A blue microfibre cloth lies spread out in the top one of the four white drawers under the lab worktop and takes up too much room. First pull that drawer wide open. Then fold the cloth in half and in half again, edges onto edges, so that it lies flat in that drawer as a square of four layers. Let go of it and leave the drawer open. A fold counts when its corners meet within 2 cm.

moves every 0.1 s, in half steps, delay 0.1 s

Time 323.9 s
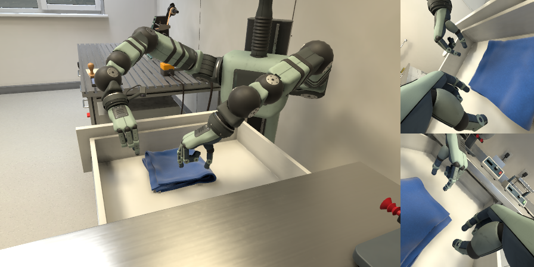C527 R464596405520597490538483409010t513523604i513556605m505536562r492534556e456543502 L502599393497600500600503503033t513492604i512430605m505464563r492466555e582540440

hold
hold
R502498501
R503498499
hold
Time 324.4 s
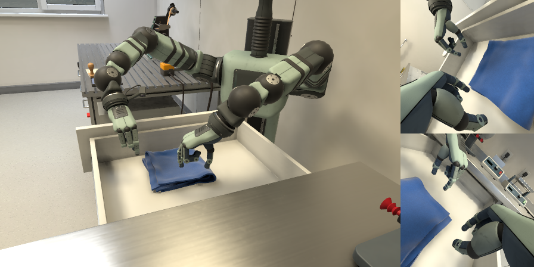C527 R463596405520597490538483409010t513523604i513556605m505536562r492534556e456543502 L503598392497600500600503503033t513492604i512430605m505464563r492466555e582540440

hold
hold
R510504489501500498500 L521502513501498498500
R522512474502498494500 L542504527499496496500
R534522456506498489500 L567504539500494494500
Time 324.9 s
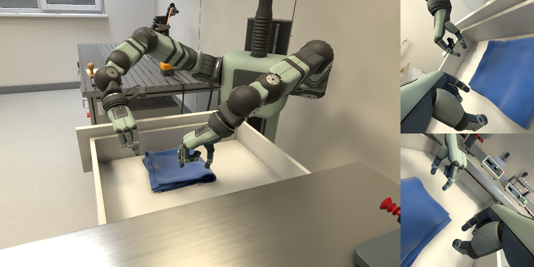C527 R464596404521597490538483409010t513523604i513556605m505536562r492534556e456543501 L504599393498600500600502503033t513492604i512430605m505464563r492466555e583539440

R541526446506498487500 L580508550501494490500
R545534441504498489500 L581516553501494490500e556452521
R544538443503498491500 L569524551501496492500e547466516
R536538457 L549528537
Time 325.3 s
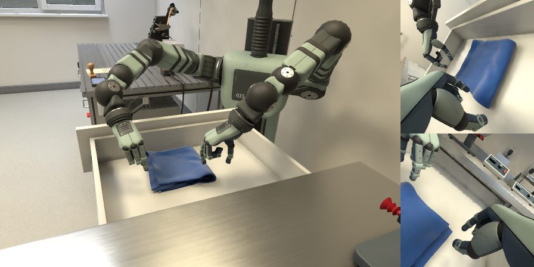C527 R472602393529596494538483409010t513523604i513556605m505536562r492534556e463552488 L519601402503600500600497508033t513492604i512430605m505464563r492466555e594527445

R527532471 L528530524501498498500
R515524488 L513528513
R508520496 L504526508
R502514501 L499524504
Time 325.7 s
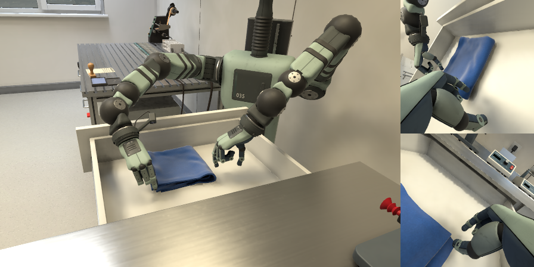C527 R478609386531595496538483409010t513523604i513556605m505536562r492534556e469560481 L526607407505600500599495510033t513492604i512430605m505464563r492466555e599524446

R503514503 L497522501
R503508503 L500514500
hold
hold
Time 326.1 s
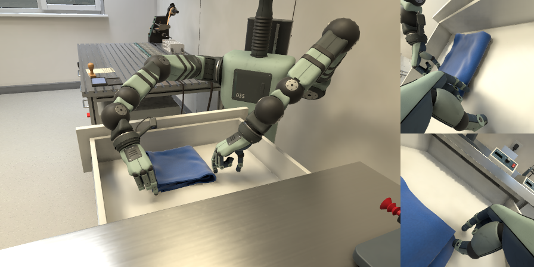C527 R478612386531595495538483409010t513523604i513556605m505536562r492534556e469562480 L525612408505600501599495509033t513492604i512430605m505464563r492466555e597526445

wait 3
R501498504
hold
R501498504
hold
hold
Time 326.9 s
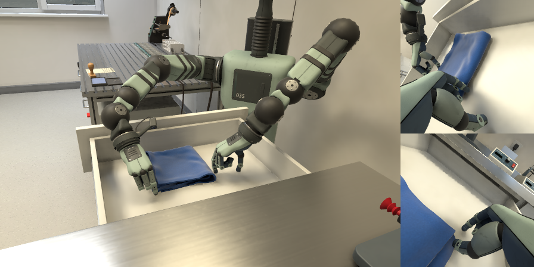C527 R478612386531595495538483409010t513523604i513556605m505536562r492534556e469562480 L525612408505600501599495509033t513492604i512430605m505464563r492466555e597526445

R503498503 L500500500
R505498504499500497500 L498500499
R505498504
R504500506 L499498502
R507498504
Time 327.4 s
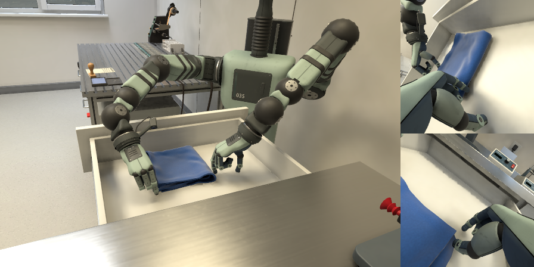C527 R478612386532594495538482409010t513523604i513556605m505536562r492534556e468562481 L525612407505600501599495509033t513492604i512430605m505464563r492466555e597526444

R507496504
R507496504
R505498504
R507498504
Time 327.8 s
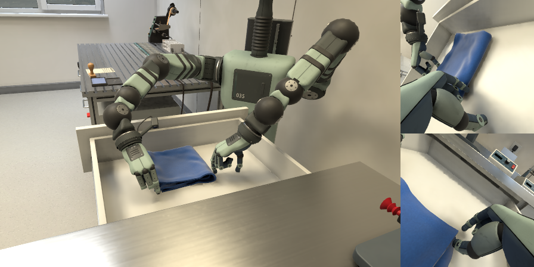C527 R479612386532595495538482409010t513523604i513556605m505536562r492534556e468561481 L525612407505600501599495509033t513492604i512430605m505464563r492466555e597526444

hold
R505496504
hold
hold
